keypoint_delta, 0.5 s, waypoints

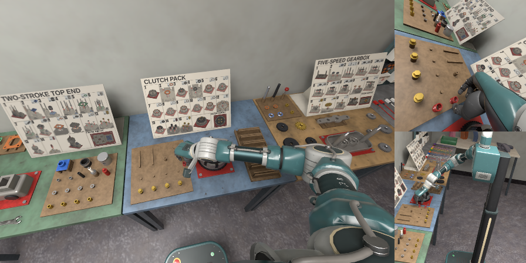R -60 679 343, -2 100 4, -83 -3 56, 14, tips 15 26 125, 15 67 126, 6 44 74, -10 41 65, -22 39 59. Base. Head -11 53. Camera 1527, 0 80 60, 100 0 0

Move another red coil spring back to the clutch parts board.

R525448511489500494513501505t500500500i500499500m500500500r500499502l501500501 B500500500
